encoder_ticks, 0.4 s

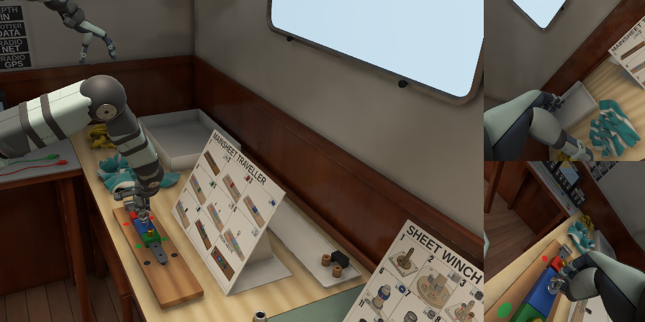R joints 119 22 12 103 -17 -15 -86, 474 -137 914, 0 1 -100, 25 97 1, 0, tips 11 34 103, 18 45 105, 4 42 104, -10 49 101. L joints 165 23 34 99 47 -29 -20, 522 191 1279, 0 0 -100, -100 0 0, 81, tips 13 10 103, 18 -89 104, 3 -89 105, -11 -90 102. Torso joints 798. Base. Camera -4 -1205 1660, 55 71 -45, 80 -60 3
3401,2304,2179,3216,1854,1877,1075,0,11,34,103,18,45,105,4,42,104,-10,49,101,3923,2305,2440,3169,2583,1720,1819,81,13,10,103,18,-89,104,3,-89,105,-11,-90,102,798,0,0,2048

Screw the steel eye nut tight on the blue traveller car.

3416,2314,2190,3271,1885,1988,1157,0,18,58,91,16,26,96,4,37,101,-10,47,100,3924,2306,2440,3171,2583,1721,1819,81,13,10,103,18,-89,104,3,-89,105,-11,-90,102,798,0,0,2048
